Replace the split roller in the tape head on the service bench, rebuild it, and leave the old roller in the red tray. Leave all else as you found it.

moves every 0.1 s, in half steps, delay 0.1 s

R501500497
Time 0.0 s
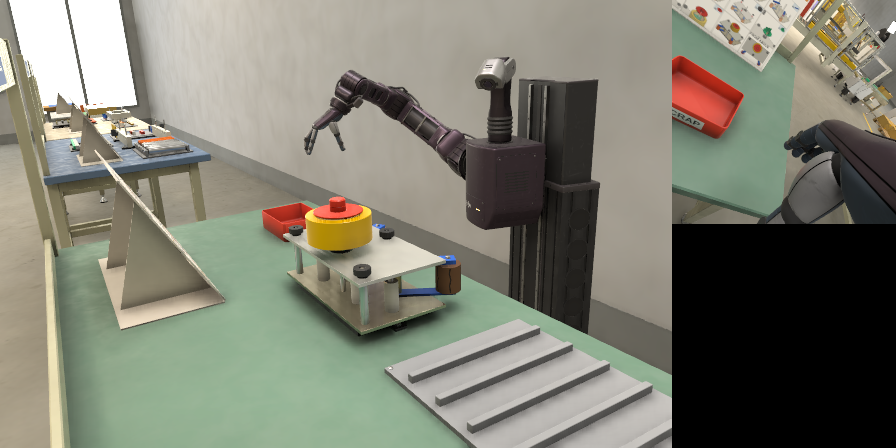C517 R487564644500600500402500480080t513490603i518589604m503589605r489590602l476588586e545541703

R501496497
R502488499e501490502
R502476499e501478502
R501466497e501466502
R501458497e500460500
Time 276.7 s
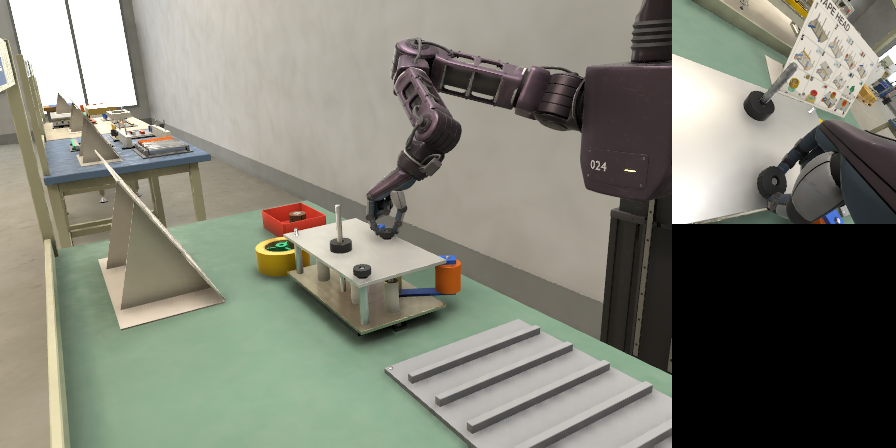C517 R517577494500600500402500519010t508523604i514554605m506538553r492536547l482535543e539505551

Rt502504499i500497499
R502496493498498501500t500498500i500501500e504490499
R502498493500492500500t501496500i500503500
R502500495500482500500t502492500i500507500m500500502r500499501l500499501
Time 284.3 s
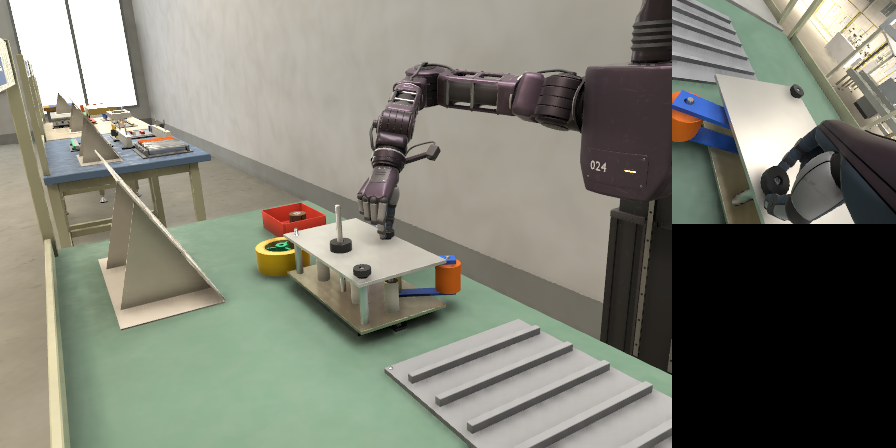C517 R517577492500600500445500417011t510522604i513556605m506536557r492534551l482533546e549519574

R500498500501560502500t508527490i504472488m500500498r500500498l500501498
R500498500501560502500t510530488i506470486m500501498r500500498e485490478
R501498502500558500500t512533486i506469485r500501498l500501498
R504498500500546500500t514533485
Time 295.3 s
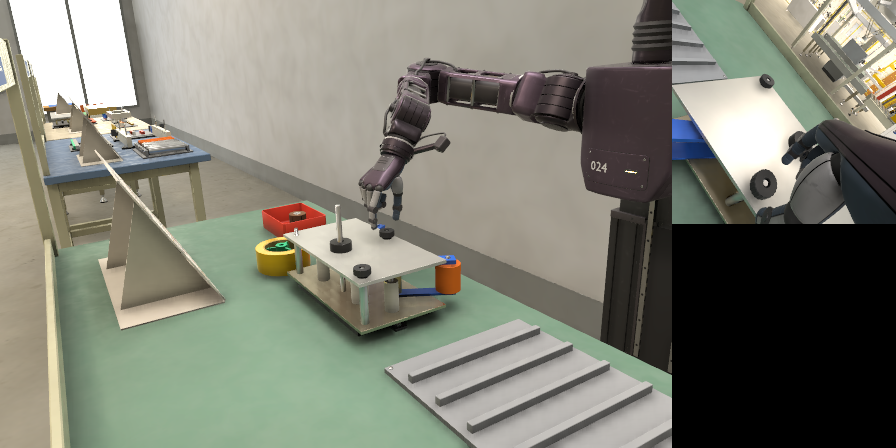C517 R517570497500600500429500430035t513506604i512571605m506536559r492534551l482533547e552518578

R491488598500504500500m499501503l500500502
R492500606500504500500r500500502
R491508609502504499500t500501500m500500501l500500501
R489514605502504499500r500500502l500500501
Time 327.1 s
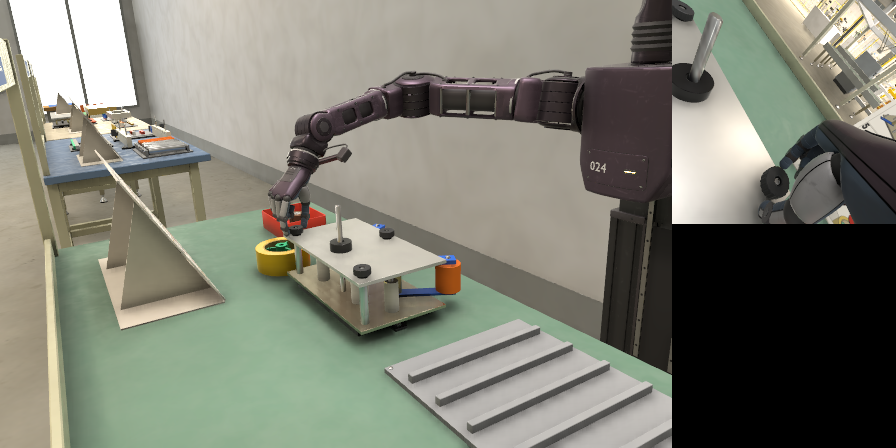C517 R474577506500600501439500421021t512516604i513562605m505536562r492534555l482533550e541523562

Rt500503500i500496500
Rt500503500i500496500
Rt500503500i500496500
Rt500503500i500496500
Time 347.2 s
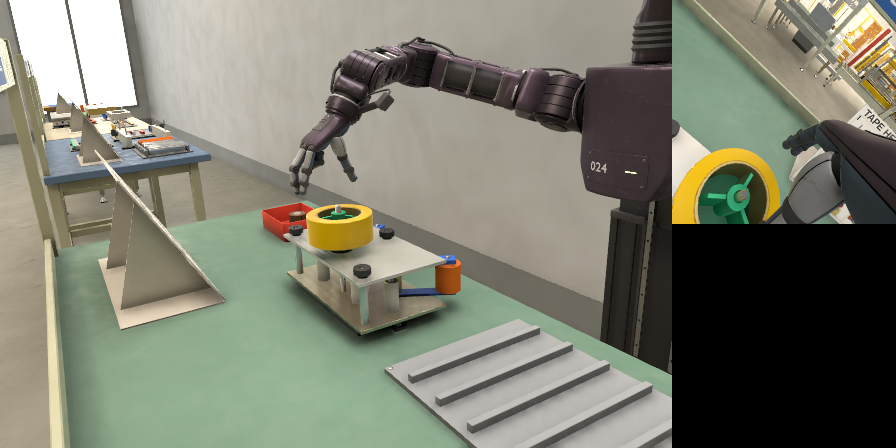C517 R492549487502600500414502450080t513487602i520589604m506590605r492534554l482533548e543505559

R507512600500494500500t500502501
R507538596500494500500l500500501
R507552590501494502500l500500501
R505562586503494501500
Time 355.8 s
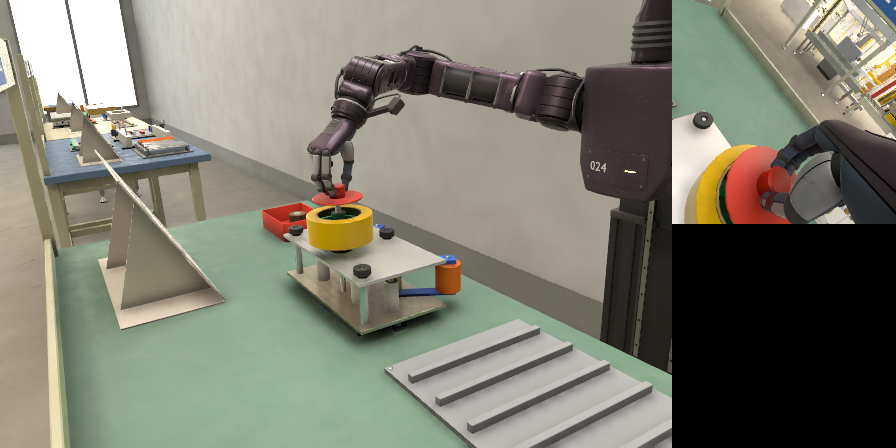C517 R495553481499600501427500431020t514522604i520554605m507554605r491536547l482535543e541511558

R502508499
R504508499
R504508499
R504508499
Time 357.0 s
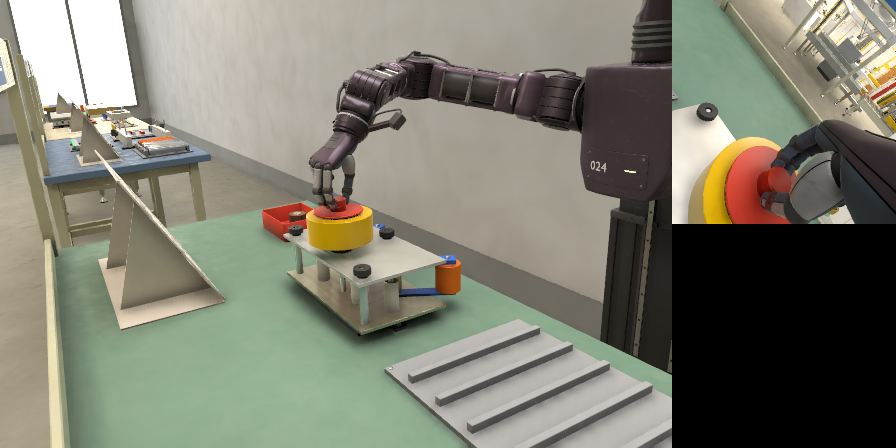C517 R495559481498600501428499431020t514522604i520554605m507554605r491536547l482535543e540513558

hold
R502502499
R502500499
R502496499
hold
R504494499
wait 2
R504496499t501518495i498491497m499492497
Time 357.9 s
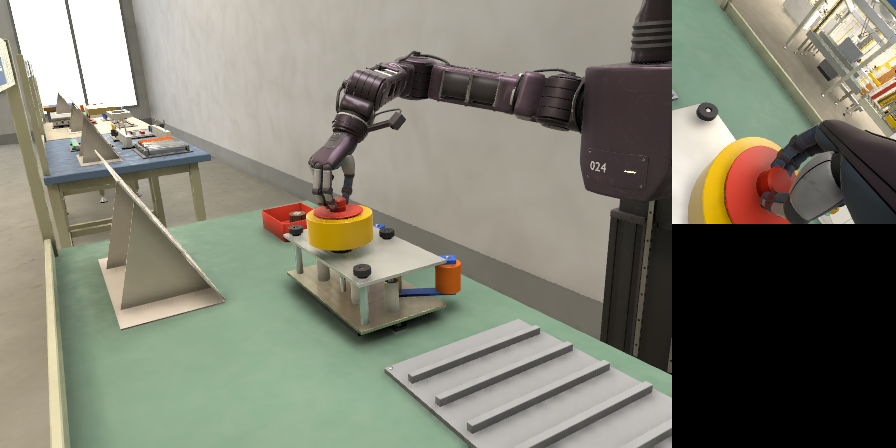C517 R495559481499600501427500431020t514521604i520554605m507554605r491536547l482535543e540513558

R502498499t500501500i500500501m500499500
Rt500498500i500502500m500502500
R504494500t500496500i500504500m500504500
R504480500t500492499i500510499m500510499r500500501l500500501
R504462500t499480499i499523499m500524499r500500503l501498504
R514448509t499472499i499530499m499531500r500499503l500499503e511476511
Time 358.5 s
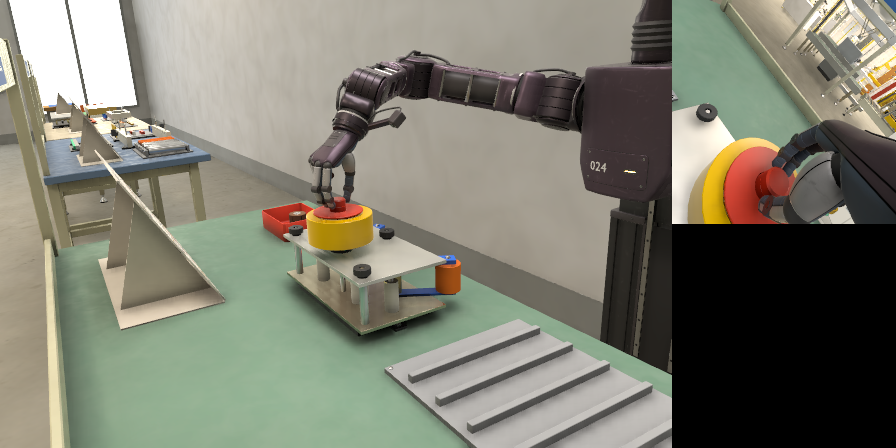C517 R495556481499600501427500431035t514515604i521562606m506562605r491536548l481535544e541511558

R530442523r500498505l501498504
R552446546l500499503
R572456564r500500503l501499503
R579464572499500498500r500500502
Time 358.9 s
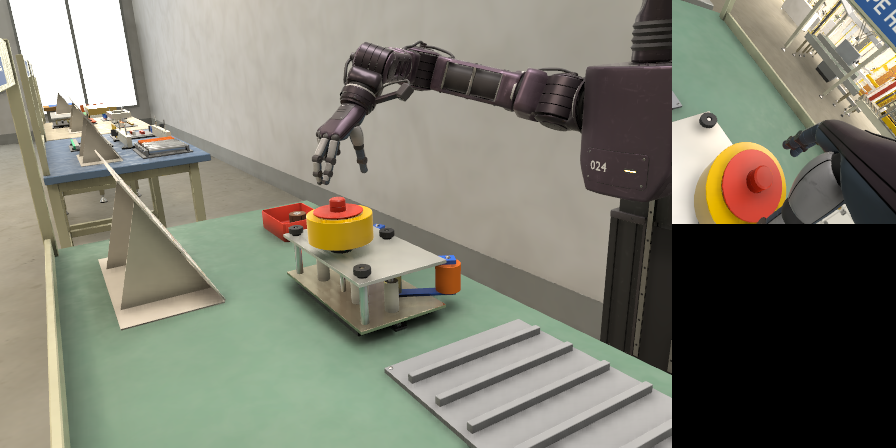C517 R503545488498600501427500431080t513490603i520588605m506590605r491534553l482533548e547509568

R581466572
R581468570l500500501
R575468565501500497500r500500501
R559474552
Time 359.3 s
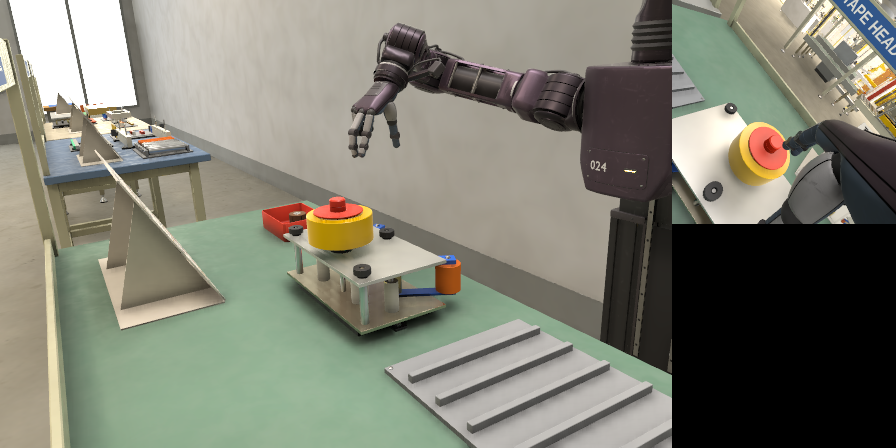C517 R519538503498600500427499431080t513489603i520588605m506590605r491534554l482533550e557513582

R542484535
R522492517501500497500
hold
R501500497
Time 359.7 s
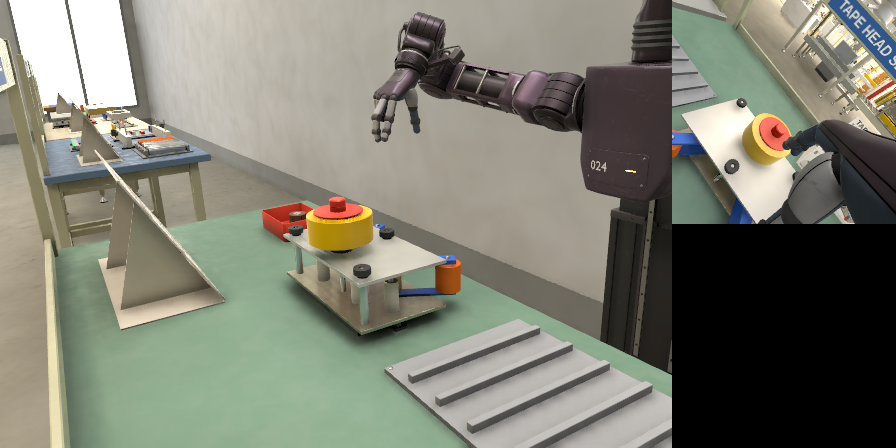C517 R527535510499600500427500431080t513489603i520588605m506590605r491534555l482533550e560515586

hold
hold
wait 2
R500500496
hold
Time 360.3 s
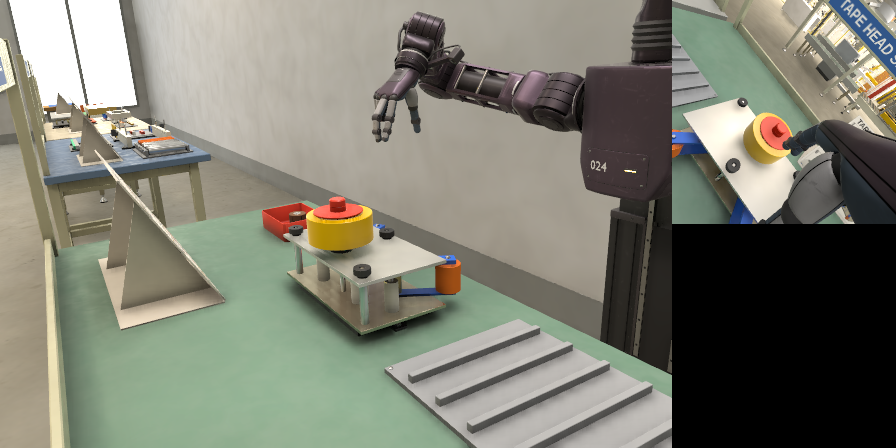C517 R526535509500600500427500431080t513489603i520588605m506590605r491534555l482533550e560515586

hold
hold
hold
hold
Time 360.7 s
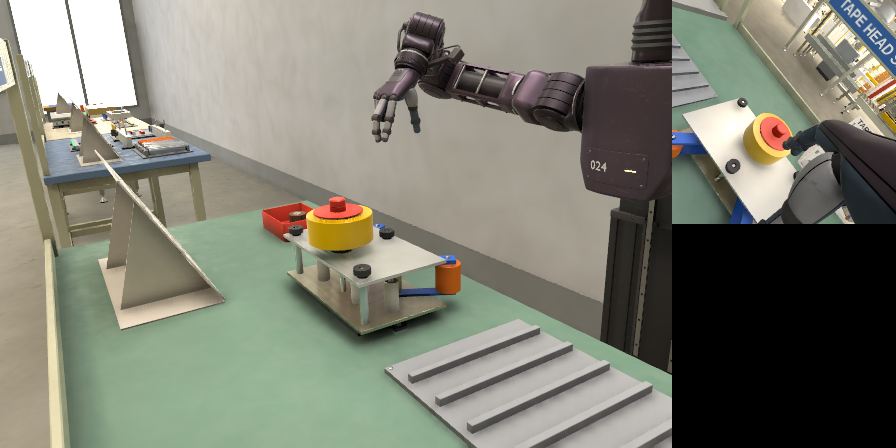C517 R526535509500600500427500431080t513489603i520588605m506590605r491534555l482533550e560515586

hold
hold
hold
hold
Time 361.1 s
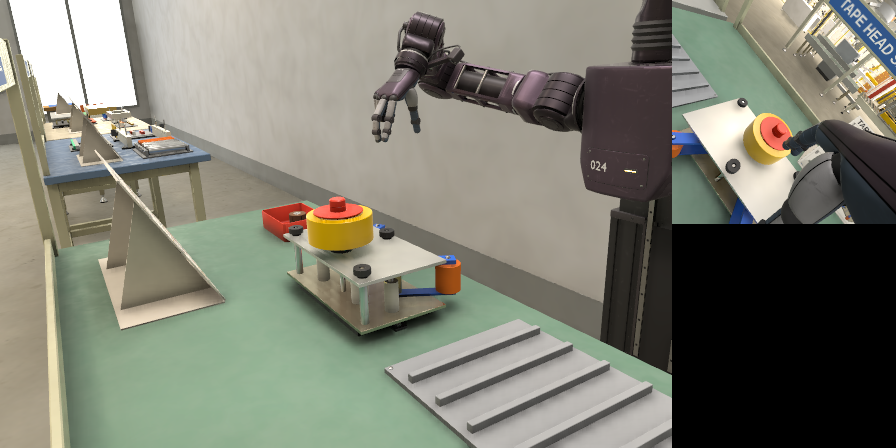C517 R526535509500600500427500431080t513489603i520588605m506590605r491534555l482533550e560515586

done
